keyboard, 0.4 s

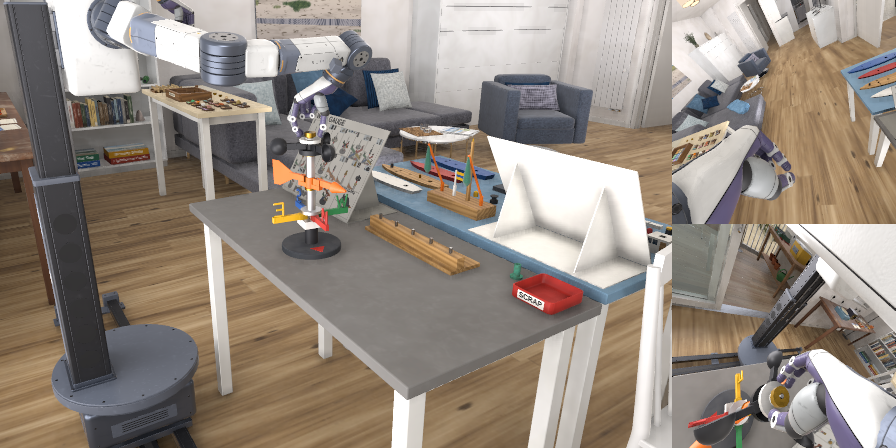R -64 283 1382, 0 100 0, -98 0 22, 38, tips 15 20 124, 24 73 125, 6 73 125, -10 41 66, -21 39 60. L -535 86 2115, 11 99 -9, -62 0 -78, 0, tips 15 -38 125, 16 -56 126, 6 -44 74, -10 -40 66, -22 -39 59. Base. Camera 598, 0 36 93, 100 0 0

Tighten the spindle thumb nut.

R> x11 thumb 0 7 -1 index 0 -4 0 middle 0 -4 0
